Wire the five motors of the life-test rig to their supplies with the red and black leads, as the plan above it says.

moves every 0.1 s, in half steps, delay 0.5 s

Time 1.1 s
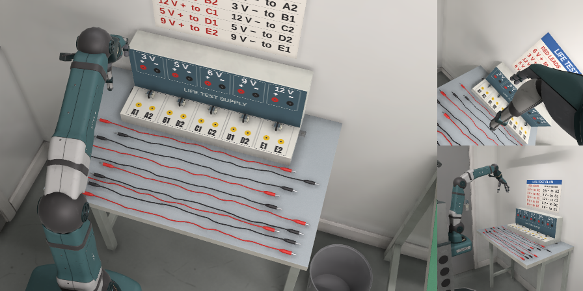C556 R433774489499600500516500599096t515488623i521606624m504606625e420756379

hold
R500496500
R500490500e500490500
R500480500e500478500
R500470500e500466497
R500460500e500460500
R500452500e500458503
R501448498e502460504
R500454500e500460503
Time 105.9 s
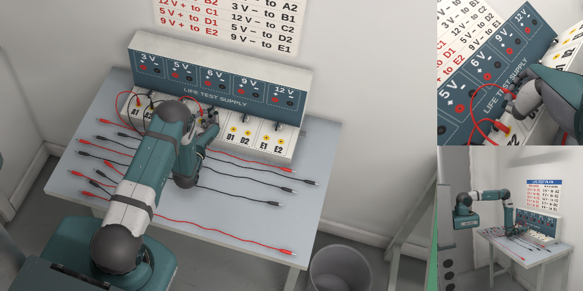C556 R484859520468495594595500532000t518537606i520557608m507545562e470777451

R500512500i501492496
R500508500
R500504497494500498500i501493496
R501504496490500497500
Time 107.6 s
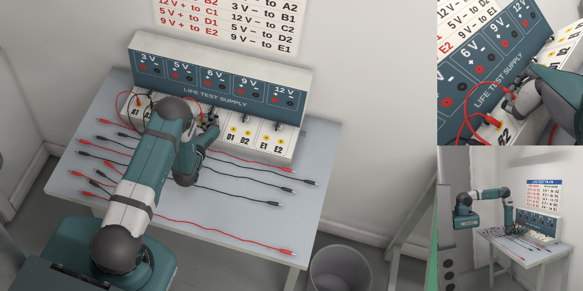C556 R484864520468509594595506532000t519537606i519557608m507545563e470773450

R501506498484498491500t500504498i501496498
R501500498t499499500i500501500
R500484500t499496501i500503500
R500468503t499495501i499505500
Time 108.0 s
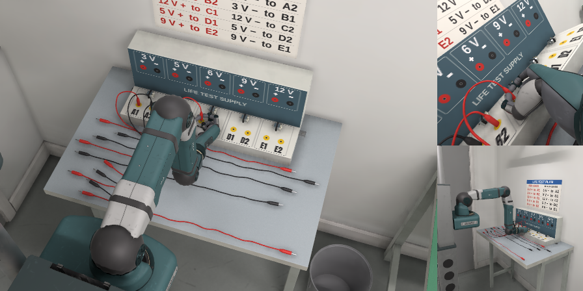C556 R484865520468516593595504532000t519537606i518557608m507545562e470771450

R500472503t499494501i499506499m500499505
R502488501t499504500i501495500m500498512
R500500503i501495500
Rt499505499
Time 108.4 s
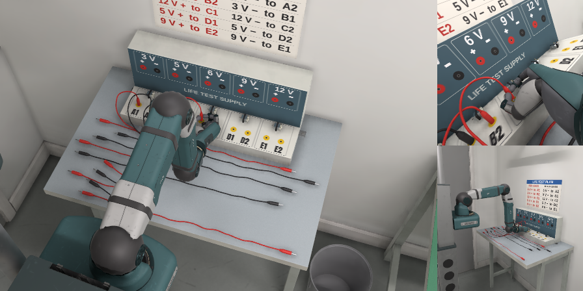C556 R484866520468529590594500534000t520536606i518557608m507545562e470767449

R499502502t499501499i500494499
R500504500t500497499
R500508500498500499500i500499499
R500510500t501506496i501495496m500500499
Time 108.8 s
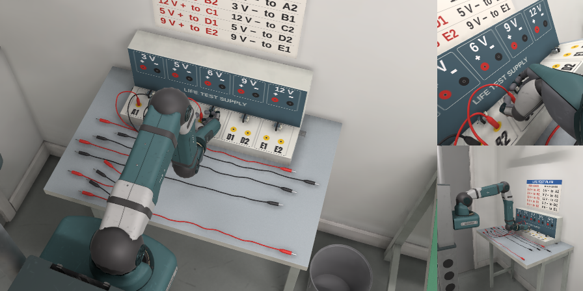C556 R485862520468529590594500534007t518531607i518562608m507544567e470762448

R500512500500500500500t501514493i502490493m500500497
R500514500t501518490i503486490
R500518500t501516491m500500497
R500520500t500517491i502484490m500500497
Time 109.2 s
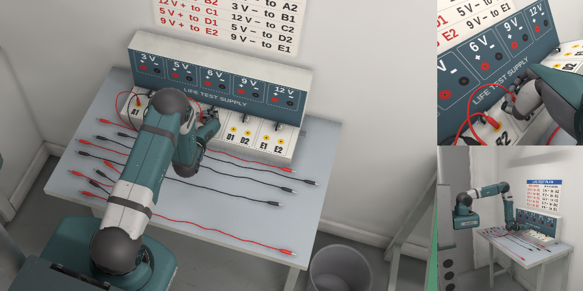C556 R485862520468529590594500534000t518535607i519554608m507543574e470763448

R500518500m500500497
Rt500512494i502488493
Rt500504498i501496498m500500501
R500508497t500499500i500501500m500500502
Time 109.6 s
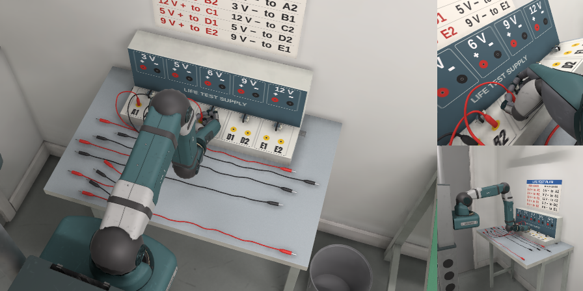C556 R485864520468529590594500534000t519536605i520554607m507543571e470765449

R500504497t500497501i500503500
R500500500t499495500i499505499
R500494500t498491501i499511499m500500502
R500490500t497491502i498510500m500500503
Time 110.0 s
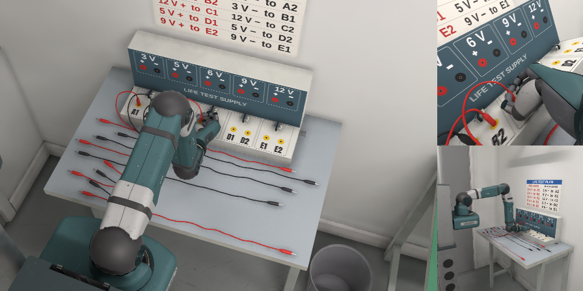C556 R485865520468529590594500534000t519536605i519554607m507543568e470766449

R500490500t498497501i499506501m500500503
Rt499501500i499501501
Rm499500501
hold
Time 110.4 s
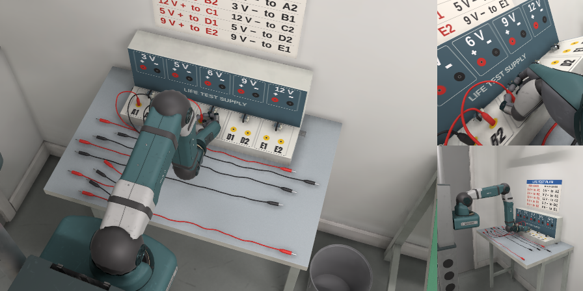C556 R485865520468530590594500534003t520533605i519557607m507543570e470766449

Rm500500501
hold
hold
R507494485498502499500t500501500i500498499
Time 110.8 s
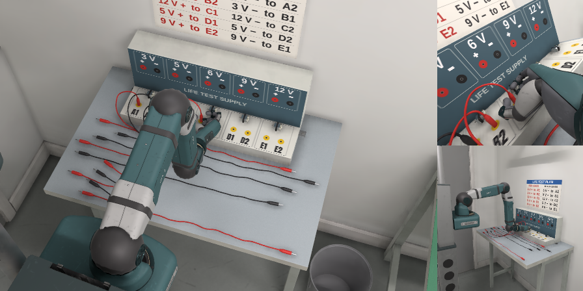C556 R485864520468529590594500534013t517527606i517566608m507543573e470764449

R514488468498504496500t500504499i501496498m500500498
R524486455493504490500t500501500i500498500m500501500
R532490451486504482500i500500501m500500501
R541496453480502477500
R543500457477502475500i500501500
R545500461475500473500
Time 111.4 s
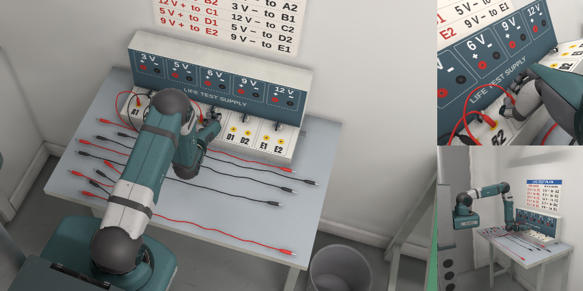C556 R486863518469530590594500533011t517528606i517565607m507543574e471763448

R543500463474500475500
R543498463474498475500
R543500463474498475500
R545500464473496477500
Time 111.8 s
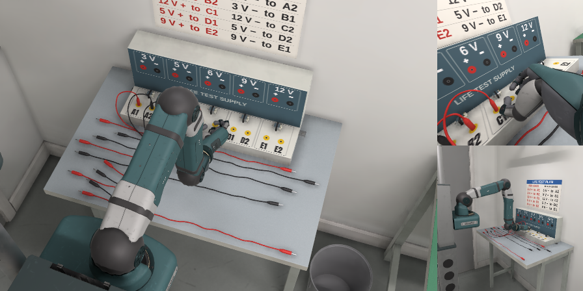C556 R493862508476545586594490531010t517529606i518564608m507543574e475757444

R544500466473496477500
R545500464471494478500
R547502465470494480500
R545502464472494481500
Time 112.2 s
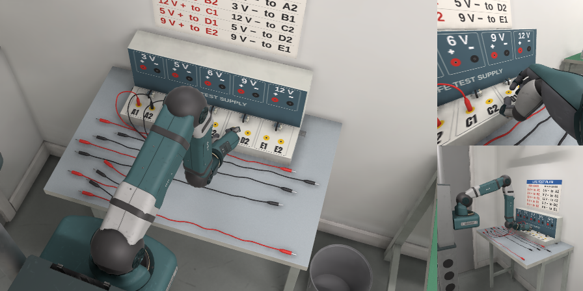C556 R503862499486564576591479535010t517529606i518565608m507543575e480750439

R545502461470492480500
R546502460470492480500
R546502460471490483500
R548502461469490484500
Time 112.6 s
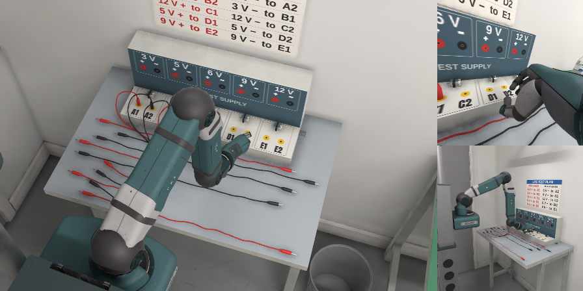C556 R512863491496580560586472544010t517529606i518565608m507543575e484744434

R549502462469488484500
R546502462469488484500
R546504462470486487500
R546504460470486487500
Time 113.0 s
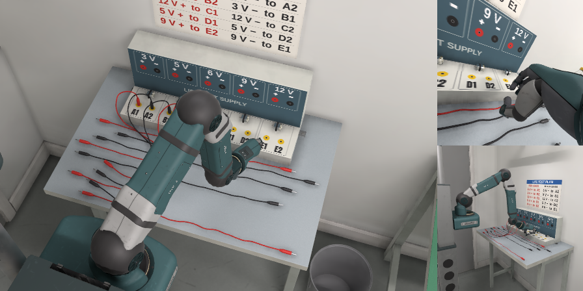C556 R522864481505591541578471555010t517529606i518565608m507543575e488740428

R547504458470486487500
R547506458470484490500
R548508461469484491500
R547516465472484491500
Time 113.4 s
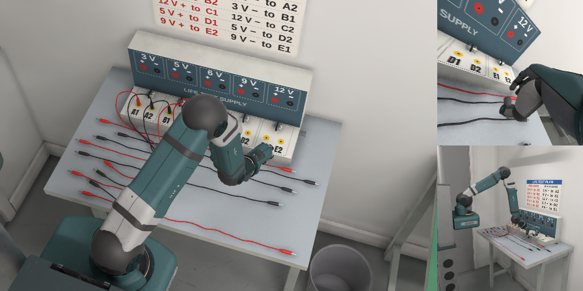C556 R532865473513597520570477568010t517529606i518565608m507543575e491737422

R543524467475486493500
R531536476482490497500
R521542486490492497500
R510536493
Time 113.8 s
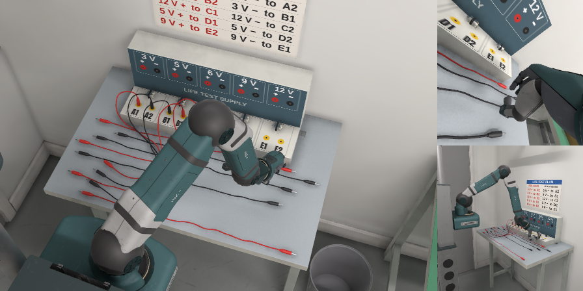C556 R542867463520598500560488579010t517529606i518565608m507543575e495735418

R504524495498500499500
R501512496
hold
hold
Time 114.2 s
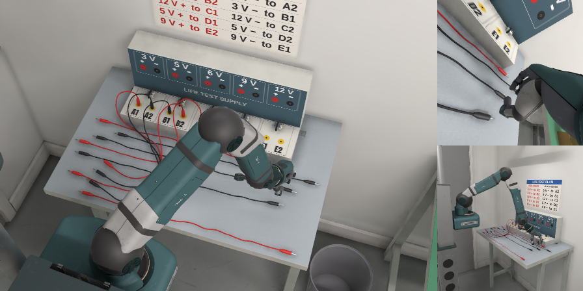C556 R550873457524596487551499586010t517529606i518565608m507543575e499739416

hold
hold
R503512510500498500500
R508522516
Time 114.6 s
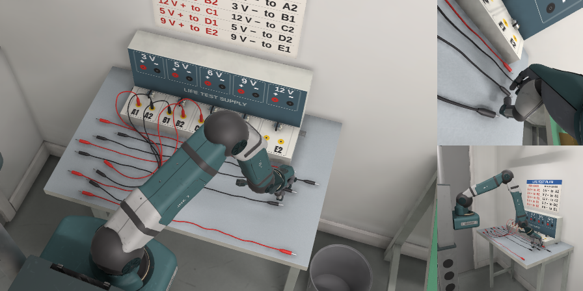C556 R551877456525596485550500586010t517529606i518565608m507543575e502743417

R507524513500498500500
R502520507t500505500i500495500
R500512503
R499510502
Ri500496500
Rt500501500i500496501
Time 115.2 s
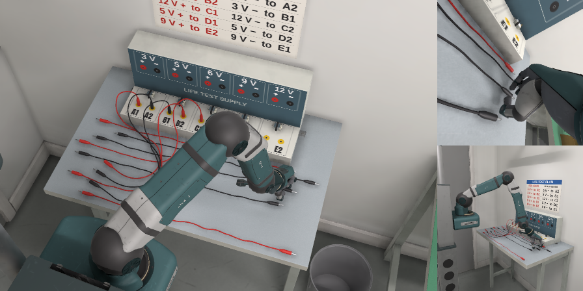C556 R552880458525596486550500587010t517529606i518565608m507543575e503746418

Rt500501500
R498508496t500503500i500496501
Rt500498500i500496501
Rt501501499i500498499m500500499
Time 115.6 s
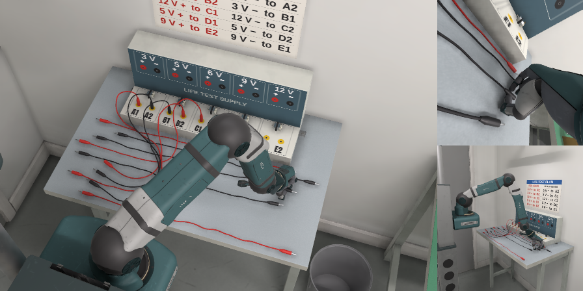C556 R553882459526596486549500587004t517533606i518561607m507543575e504749419

Rt501508496i501493496m500500497
Rt502515492i502489493
Rt502515492i503487493m500500497
R498506496i503486493m500500497
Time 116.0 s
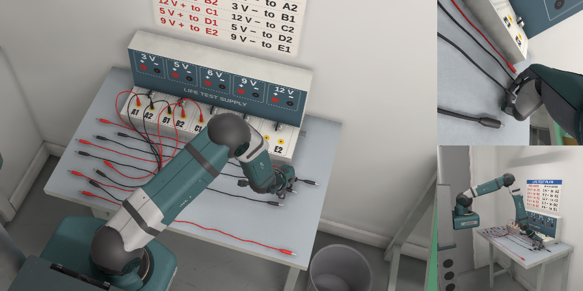C556 R553882459526596486549499587001t517535606i518558607m507543575e504749419

R498498496m500500497
R498488496i503486492m500500497
R498468496m500500497
R496448499501500498500t501510495i502490494m500500497
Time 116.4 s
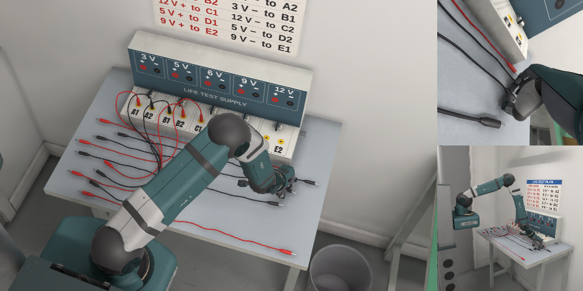C556 R552882459526596486549499587000t518536605i519557606m507543572e504749419

R485430506507504500500t500505498i501494496m500500497
R470422513516510502500m500500497
R457436517525516504500
R449456521530518507500t501507497i502492495m500501498
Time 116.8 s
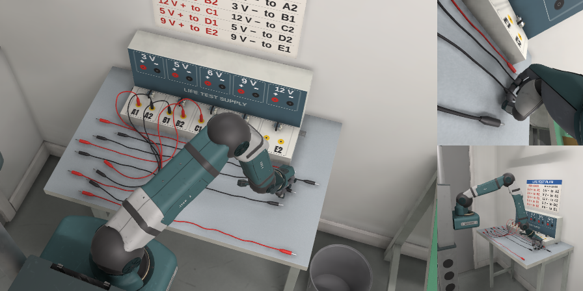C556 R552881459525596486549500587000t518537605i519556607m507543569e503748419

R443474525531518509500t501509496i502490494
R442482526532516507500t501510495i502489493m500501499
R443486525533514510500t501512494i502487492
R443486525533514510500t501513493i503486491
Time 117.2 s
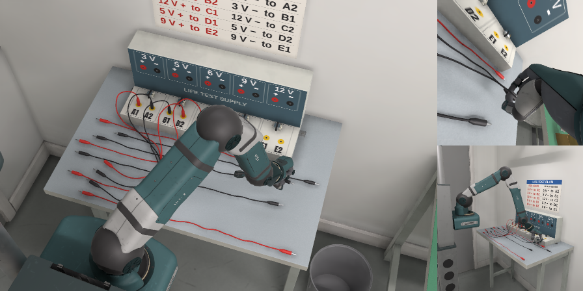C556 R549867460525596491552495585000t518536605i519557607m507543565e497736416

R441486525534512511500t501512494i502488492
R442488524533510513500i501487491
R442488526533510515500t502513493
R444488528533508515500i501486490
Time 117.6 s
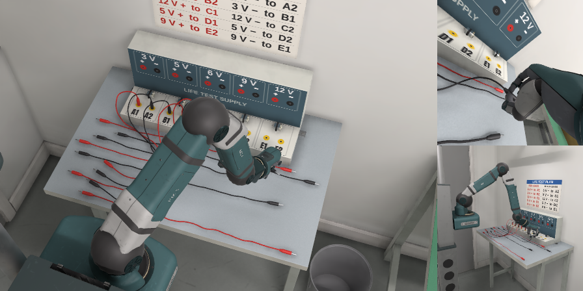C556 R537860466520597511563479574000t518537605i519557607m507544563e491731417

R445488526533506515500
R447488523532506517500
R446490522533504520500
R447490523533504520500t502511494i502488491
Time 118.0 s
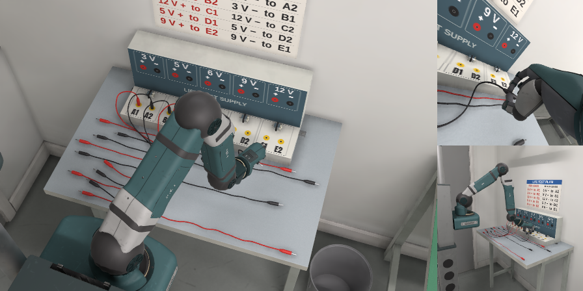C556 R525857472514593533572467561000t517537605i521556608m507545563e487731420

R446490524533502520500t503512494i503487491
R445490523533500520500t502513493i502486490
R447490523531498521500
R452490524530498523500
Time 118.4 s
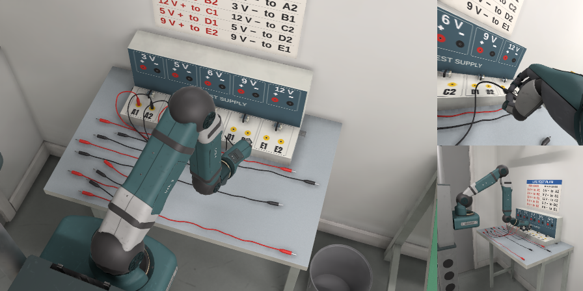C556 R513854478506584555579463548000t517537605i519556608m507545563e484734426

R458492528530498523500t501511494i502488491
R466496532529498525500t502509496i502489493
R477500537529498525500t501508497i501490494
R486502542529500525500t501504499i501494496m500501499
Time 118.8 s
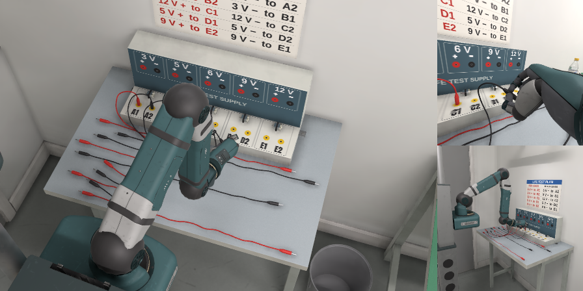C556 R501851483496568573586465538000t518537605i519556607m507545563e481739432

R496506548527500523500
R504508551526500525500
R513510555528500526500
R519514557528500526500t501506497i501492495m500500501
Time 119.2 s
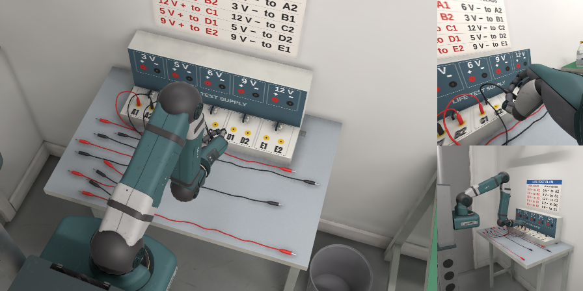C556 R492848490485548586591472531000t518537605i519556607m507545563e477745438

R522520554525500524500i500493495
R520526550521500521500t501507496i501492494
R517534538517500518500t501509496i502490494
R512540527512500511500t501510495i503489493
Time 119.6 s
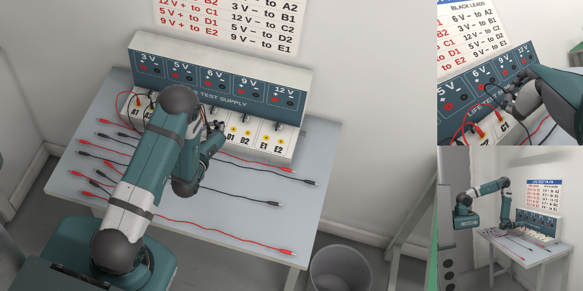C556 R490848500478526594595483527000t518536606i520556607m507546562e476754443

R509534514505500506500t501512494i501488491
R505524504t501513493i501486490
R503514500t501511494i503488492
R501504498500500500500t501507497i502492494m500500499
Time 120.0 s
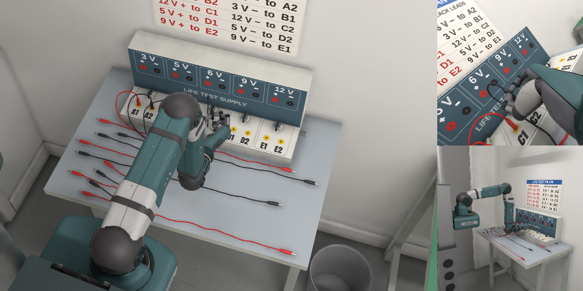C556 R494852513475503597597496525000t518536606i519556607m507546563e476767447

R501500498t500504499i501494496
hold
hold
hold
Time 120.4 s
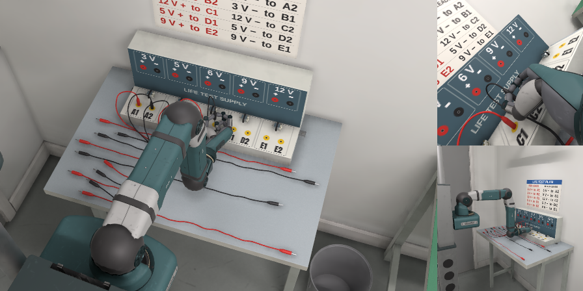C556 R496858517475496597597500525000t518537606i519556607m507546563e476776448

R499506502491500498500
R500512503485500496500
R502512501490500497500
R500512500
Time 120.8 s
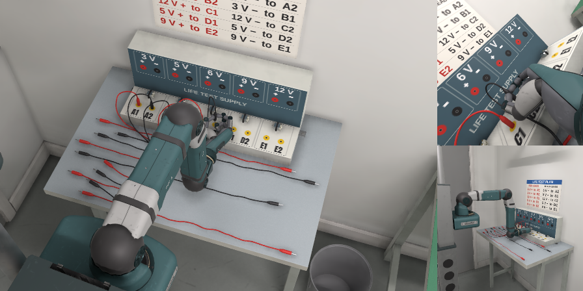C556 R496859516475496597597500525000t518536606i519556607m507546562e476777448

R498510499
R498508499
R500508497
R502508494t500506497m500500501
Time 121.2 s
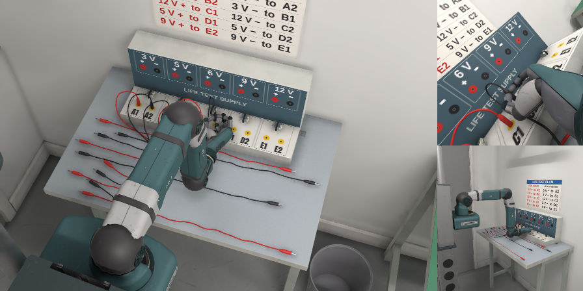C556 R496861517475501597597500525000t518536606i519556607m507546562e476775448

Rt499507496i502492494
Rt499509495i502490493
Rt499510495i502489493
Rt499512494i503488492
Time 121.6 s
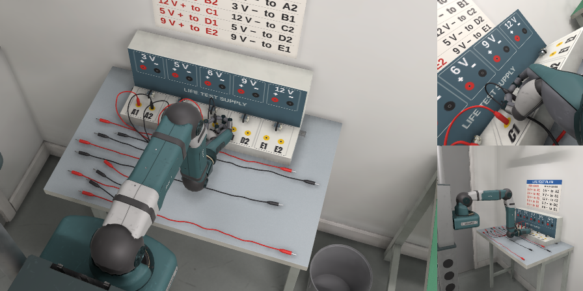C556 R496863517475503597597500525000t518536606i519556607m507546562e476777448

Rt499513493i502487491
hold
R500502500500500500500t501513493i503486490
hold
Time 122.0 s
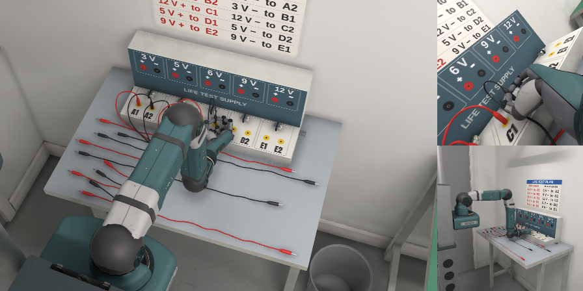C556 R496863516475503597597500525000t519536606i519556607m507546563e477777448

R501502498498500499500t501514492i503485489
R500504497490500497500t502515492i504485488
R498508499479500494500
R498510499475498493500i503484488
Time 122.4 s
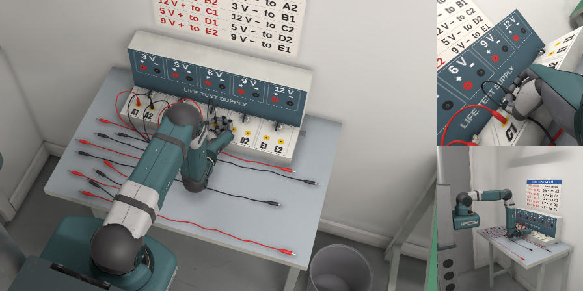C556 R496864516475503597597500525000t518536606i519556607m507546563e477777448

R500510497475498493500t501512494i503488491
Rt500504498i501495497
R500500497494500498500t500499500i500501500
R502484501t500497500i500503500
